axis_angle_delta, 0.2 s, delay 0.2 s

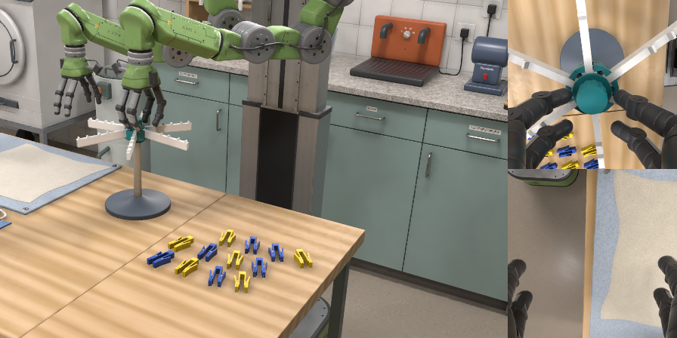R 346 -473 165, 0 0 -100, 100 7 0, 126, tips 18 -74 147, 18 74 147, -18 74 147, -18 -74 147. L 530 -99 234, 0 0 -100, -99 13 0, 41, tips 18 28 147, 18 -28 146, -18 -28 147, -18 28 146. Base. Camera 1740 828 741, -83 -42 -38, -47 88 5

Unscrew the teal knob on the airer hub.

right position: 0.0 0.0 0.0; middle: 0.0 0.0 0.0
left position: 1.3 -0.9 0.0; rotation: 0.00 0.00 -1.00 54.7; gripper: 4.1; thumb: 0.0 0.0 0.0; index: 0.0 0.0 0.0; middle: 0.0 0.0 -0.1; ring: 0.0 0.0 0.0
base: 0.0 0.0 0.0
